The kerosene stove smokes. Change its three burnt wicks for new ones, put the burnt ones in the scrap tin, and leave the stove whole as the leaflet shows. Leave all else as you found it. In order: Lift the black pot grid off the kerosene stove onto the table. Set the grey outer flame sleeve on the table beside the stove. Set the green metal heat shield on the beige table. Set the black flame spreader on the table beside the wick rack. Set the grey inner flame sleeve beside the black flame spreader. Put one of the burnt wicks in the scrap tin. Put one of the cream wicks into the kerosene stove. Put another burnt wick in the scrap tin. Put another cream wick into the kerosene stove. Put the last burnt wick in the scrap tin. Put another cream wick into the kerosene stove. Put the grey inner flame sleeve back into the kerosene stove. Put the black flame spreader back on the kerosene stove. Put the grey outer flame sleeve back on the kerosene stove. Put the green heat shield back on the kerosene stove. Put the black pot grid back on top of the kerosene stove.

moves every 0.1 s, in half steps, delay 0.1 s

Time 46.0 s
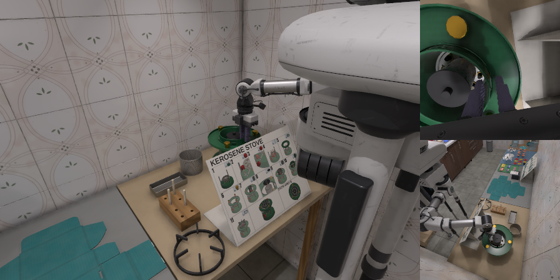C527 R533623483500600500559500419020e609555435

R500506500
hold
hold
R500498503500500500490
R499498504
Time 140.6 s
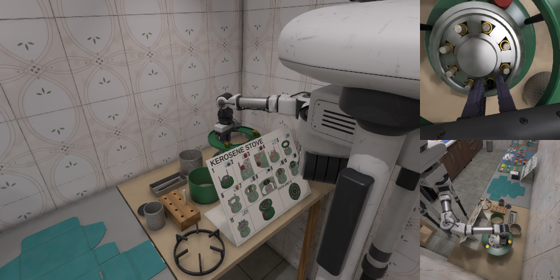C527 R513642504500600500431500427021e585575448

hold
hold
R500500500500500500495
hold
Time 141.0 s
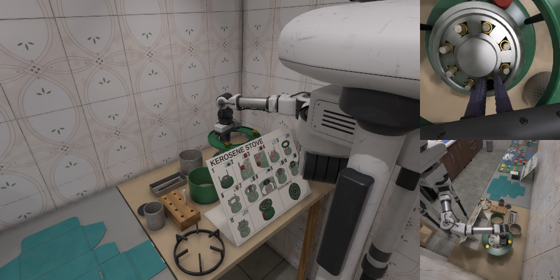C527 R513642504500600500431500427009e585575448

R500500500500500500497
hold
hold
hold
R499486502500500500497
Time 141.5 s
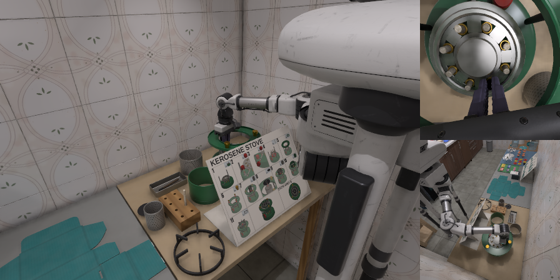C527 R513642504500600500431500427008e585575448

R499468502
R499452502
R499442502e501478498
R497438500
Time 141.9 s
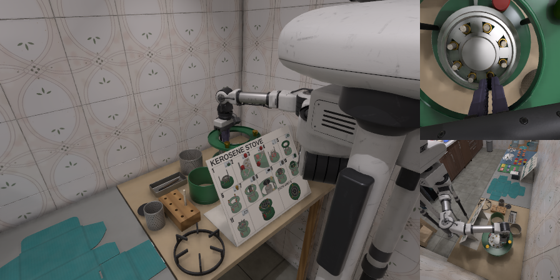C527 R513634504500600500431500428008e585572448

R497438497
R498436499
R501440498
R502450501
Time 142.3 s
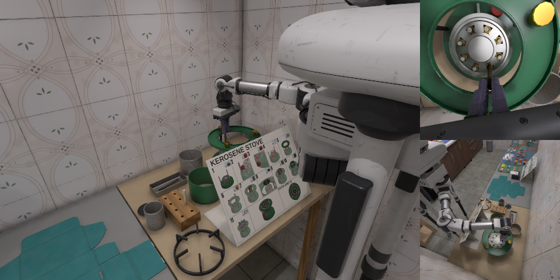C527 R513620504500600500431500427008e584566448

R500464500
R500480500
hold
hold
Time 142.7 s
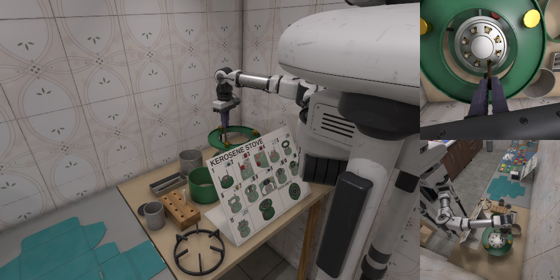C527 R513614504500600500431500427008e584562448

hold
R500478500500494500500
R501452498500486500500
R500426500500478500500
R500412500500472500500
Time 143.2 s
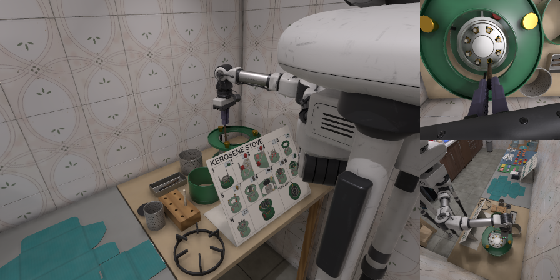C527 R513609504500600500435500424008e584560448

R489414494500470497500
R477432484501468496500
R459460474502466494500
R447484467503466490500
